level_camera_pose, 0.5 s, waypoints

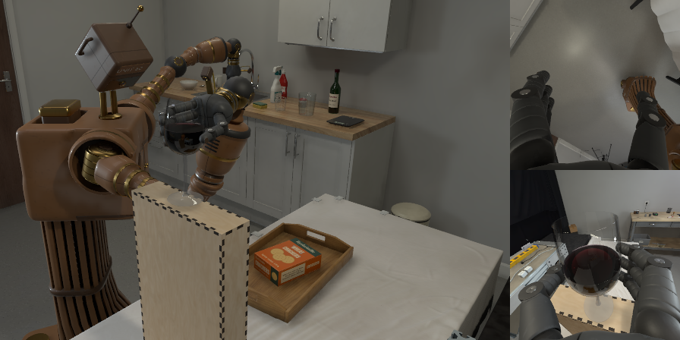R -131 240 813, -42 18 -89, -91 0 42, 73, tips 0 -50 145, 23 39 147, 0 41 147, -23 35 147. L -99 437 2215, 0 100 0, 9 0 -100, 126, tips 0 76 145, 23 -74 147, 0 -74 147, -23 -74 147. Camera 1618, 1 36 93, 100 -3 0
R467560453458518411409500542073t500500500i500500500m500500500r500500500 L475609804500600500509500400126t500500500i500500500m500500500r500500500

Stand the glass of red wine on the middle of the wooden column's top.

R468562454460518410409500541059t500518499i500488499m500489499r500493500
